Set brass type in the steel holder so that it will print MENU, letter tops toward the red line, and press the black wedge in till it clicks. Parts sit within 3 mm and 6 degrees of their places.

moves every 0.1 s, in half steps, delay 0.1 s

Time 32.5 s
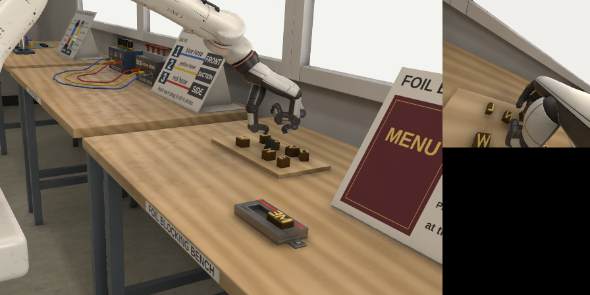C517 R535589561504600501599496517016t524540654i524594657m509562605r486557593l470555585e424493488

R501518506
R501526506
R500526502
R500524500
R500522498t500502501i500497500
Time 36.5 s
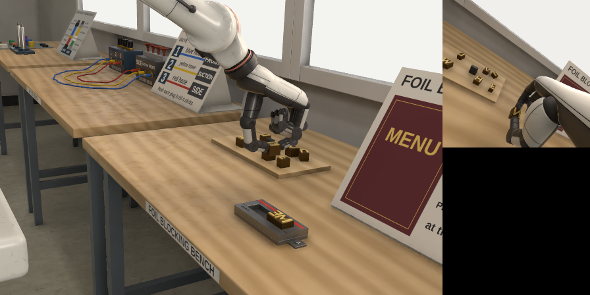C517 R527581495505600503593494536009t524544654i525586657m509564589r485560580l469559573e404475458

R484514391498490502500
R486518393500492502500
R487522401500492500500
R488526409498492500500
R492526430498494502500
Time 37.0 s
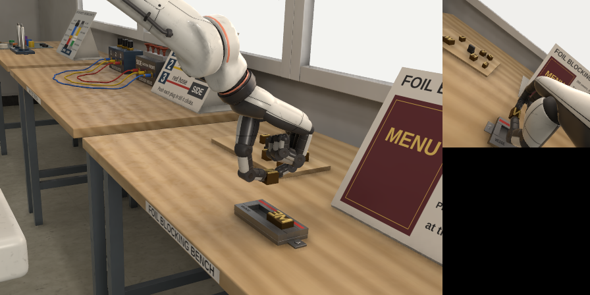C517 R523587465506600503589494545009t524544654i525586657m509564589r485560580l469559573e403475450

R492528449498496502500
R494522471
R496512486
R497506494
hold
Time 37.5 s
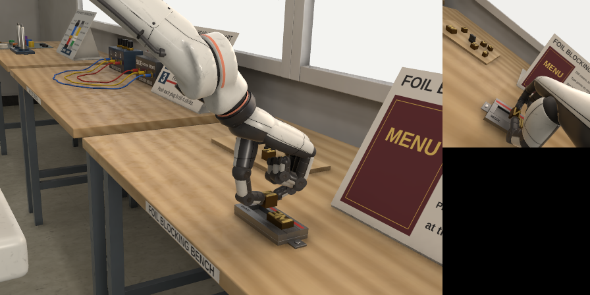C517 R522592457504600503588495546009t524544654i525586657m509564589r485560580l469559573e406476448

hold
hold
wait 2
R498498502
hold
hold
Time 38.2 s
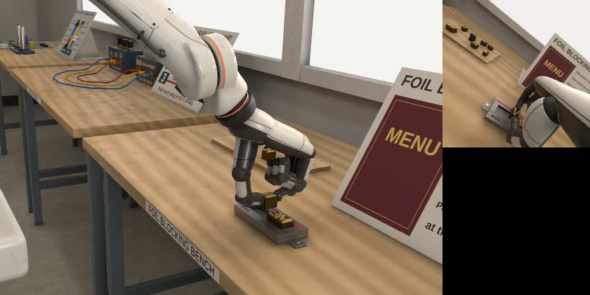C517 R522593457504600503588495546009t524544654i525586657m509564589r485560580l469559573e406476448

hold
R498504500
R498510498
R498512498
R500510500
R498510500
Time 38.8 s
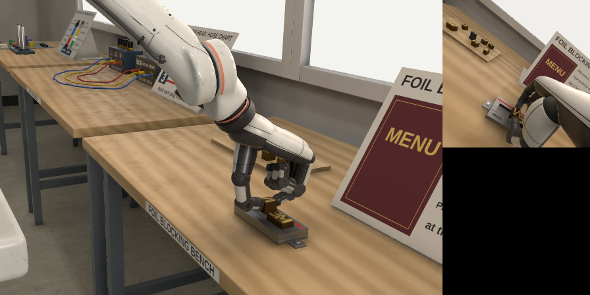C517 R522595457504600503588495546009t524544654i525586657m509564589r485560580l469559573e407476448

R498510500
R500510498
R500508498
R499506496
R501502496
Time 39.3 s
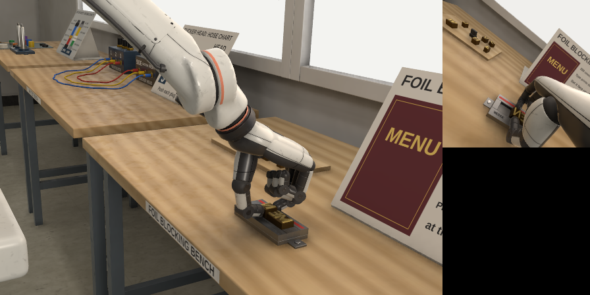C517 R522598457504600503588495546009t524544654i525586657m509564589r485560580l469559573e409477448

hold
hold
R498498498
hold
Rt501504499i501495498r500501500
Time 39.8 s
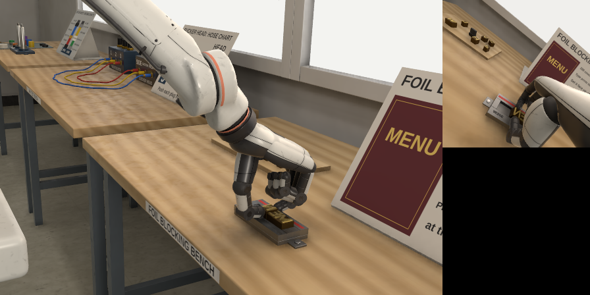C517 R523598456504600503588495546009t524544654i525586657m509564589r485560580l469559573e409477447

Rt500501499i500498499
R498496500t500499500i500501500r500500499
Rt500499500i500501500r500499500
R498494500t500498500i500502500
R498486500t500498500i500502500
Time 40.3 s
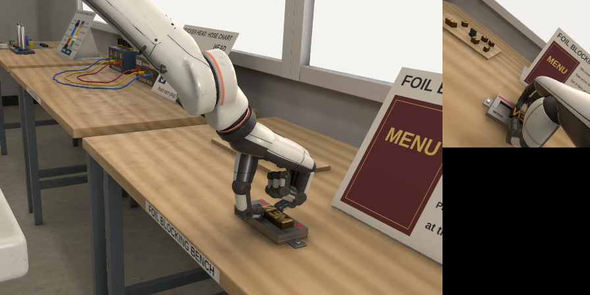C517 R522598456504600502588495546012t524543654i525588657m509564589r486559580l469559572e409477447

R500476502t500494500i499507499m500499503r500500502l500499502
R503462510500496500500i499508499m500499508r500497504
R508452525500492500500m500499508r500498508l501497507
R515450548500484500500m499500509l501499504
R525456573500476500500m499500508r500500505l502497505
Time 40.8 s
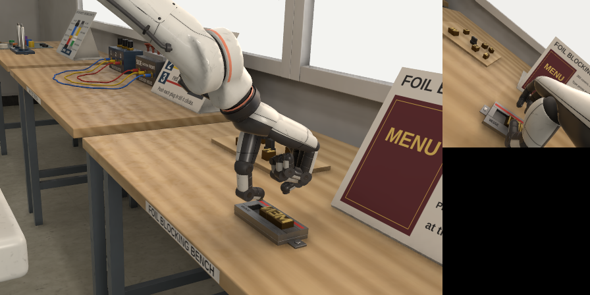C517 R525588462505600503585495552021t524537654i524596656m509563598r486557587l469556578e407476449

R533466596500470500500m500499507r500500503l501498504
R538476608500466500500r500500503l501498504
R539484613500464500500r500500503
R540488615502464500500m500500501r500500503l500500502
R540494615502464500500r500500503l500501502
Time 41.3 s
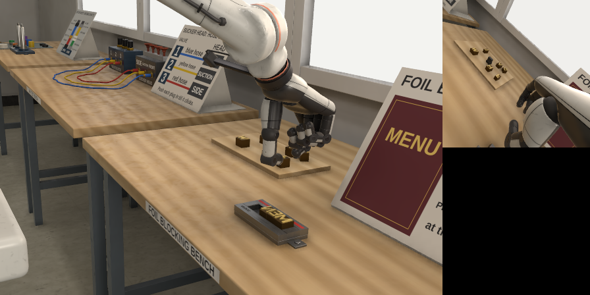C517 R534582487503600502567496574021t524537654i524597656m509562605r486557591l470554583e416480453

R541498613502464500500t500502500i500498500
R539502611504466499500
R536504606504468499500
R535506598504470497500
R531510588504472497500t500504499i501497499m500500497r500501497l501501498
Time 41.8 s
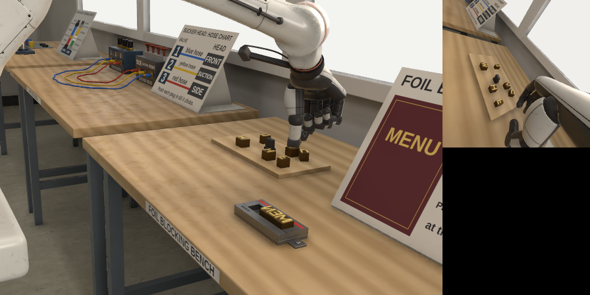C517 R546582520501600502538497593018t524538654i524595656m509562605r486557594l470555584e439496465

R528514581504476497500t499500500i500499500m499500500r500501500l501500500
R525518571504480499500t499502499i500497499m500500499r500500498l500500499
R521518562504484499500t500498501i500501501m500500502r500499502l500500501
R518520550504490497500i500501501l500500501
R513516534504494497500
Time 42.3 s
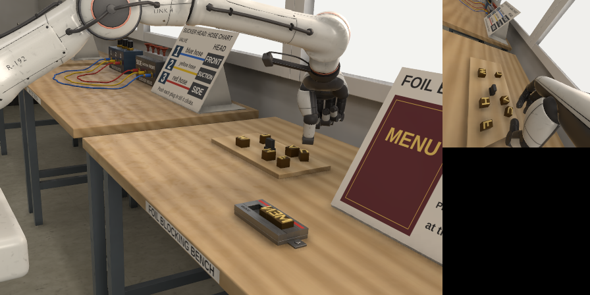C517 R553587539501600503520497598017t524539655i524594656m509562605r486557594l470556584e452515474

R507512521
R503506508
hold
hold
hold
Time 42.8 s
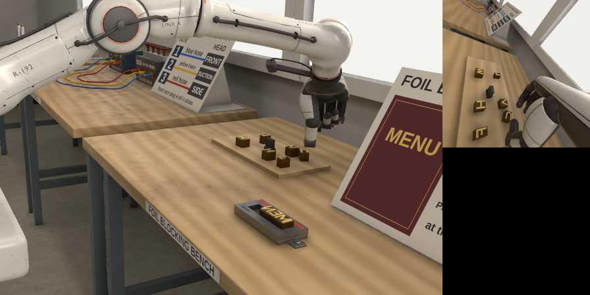C517 R554589542501600505519495598018t524539655i524594657m509562605r486557594l470555585e454518475

hold
hold
R496500501500494500500
R494502503500488500500
R494510503500486500500
R494516503500488500500
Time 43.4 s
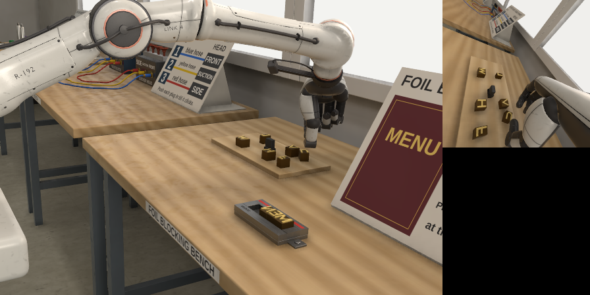C517 R553590542501600505512495599018t524539655i524594657m509562605r486557594l470555585e455521476

R496522503500492500500
R498524500
R498524498
R498520498t500503500i500497500
R498514498t500506500i500495500
